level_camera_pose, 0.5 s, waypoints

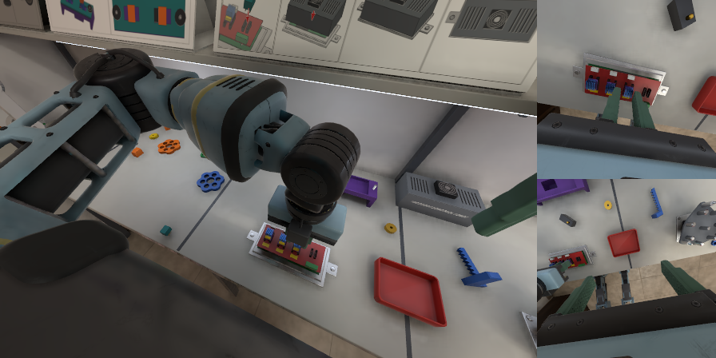R 277 163 63, 0 100 0, 92 0 -39, 110. L 58 347 147, 0 100 1, 92 0 -40, 21. Base. Head 23 49. Camera 422, 0 75 66, 100 0 0
R569541266500600500592500461110 L515587287500600501592500460021 B500500500 E500500

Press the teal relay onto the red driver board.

L488583291496599488593500463037
